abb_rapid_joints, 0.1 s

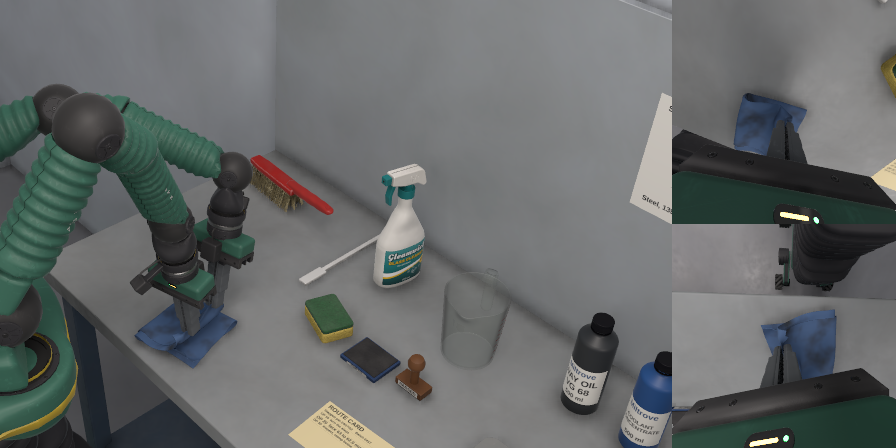R joints 25 23 29 135 -30 19 14, 395 -184 938, 12 3 -99, -25 97 0, 4. L joints -18 67 41 57 -28 74 -115, 471 -160 941, -23 -5 -97, 25 -97 -1, 2. Torso joints 691. Base. Camera -319 -1213 2130, 58 55 -61, 71 -70 5
T_ROB_R: MoveAbsJ [25.0,23.5,28.6,135.2,-29.6,19.2,13.8], vmax, fine, tool0;
T_ROB_R: g_MoveTo 3.6;
T_ROB_L: MoveAbsJ [-17.9,66.9,40.9,57.2,-27.7,73.6,-115.4], vmax, fine, tool0;
T_ROB_L: g_MoveTo 2.4;
Set_torso [690.9];
Set_base [0.0,0.0,0.0];

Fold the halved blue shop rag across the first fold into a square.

T_ROB_R: MoveAbsJ [20.8,27.3,22.3,134.9,-34.3,15.3,16.7], vmax, fine, tool0;
T_ROB_R: g_MoveTo 0.0;
T_ROB_L: MoveAbsJ [-19.9,70.1,39.9,54.3,-28.7,72.1,-115.2], vmax, fine, tool0;
T_ROB_L: g_MoveTo 0.2;
Set_base [0.1,-0.1,0.0];
